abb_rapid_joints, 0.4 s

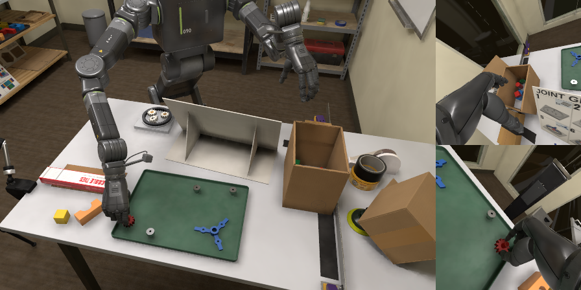R joints 66 49 -83 48 67 -35 31, 614 -507 37, 0 0 -100, 94 -34 0, 14, tips 15 26 124, 16 67 126, 6 44 75, -10 41 66, -21 39 59. L joints 72 4 -30 76 19 -103 29, 621 83 351, 0 0 -100, -100 0 0, 96, tips 15 12 123, 21 -106 124, 4 -106 125, -13 -107 122, -28 -104 102. Torso joints 304. Base. Camera 1244 -533 871, -64 36 -67, 47 88 2
T_ROB_R: MoveAbsJ [65.9,48.7,-83.4,47.5,66.6,-34.8,31.2], vmax, fine, tool0;
T_ROB_R: g_MoveTo 14.0;
T_ROB_R: Set_thumb [15.0,26.3,124.5];
T_ROB_R: Set_index [15.6,67.0,125.7];
T_ROB_R: Set_middle [6.4,43.5,74.6];
T_ROB_R: Set_ring [-9.8,40.6,65.8];
T_ROB_R: Set_little [-21.4,38.9,59.4];
T_ROB_L: MoveAbsJ [71.8,4.2,-29.9,76.2,19.5,-103.1,28.6], vmax, fine, tool0;
T_ROB_L: g_MoveTo 96.0;
T_ROB_L: Set_thumb [15.0,12.0,123.1];
T_ROB_L: Set_index [21.1,-105.7,124.2];
T_ROB_L: Set_middle [4.0,-106.2,125.3];
T_ROB_L: Set_ring [-12.5,-106.9,121.5];
T_ROB_L: Set_little [-28.1,-104.4,102.2];
Set_torso [303.7];
Set_base [0.0,0.0,0.0];

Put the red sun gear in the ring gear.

T_ROB_R: MoveAbsJ [65.8,48.6,-83.3,47.3,66.7,-34.8,31.1], vmax, fine, tool0;
T_ROB_R: g_MoveTo 8.4;
T_ROB_R: Set_thumb [15.0,30.8,124.5];
T_ROB_R: Set_index [15.6,62.0,125.7];
T_ROB_R: Set_middle [5.5,43.7,74.3];
T_ROB_R: Set_little [-21.1,39.0,58.9];
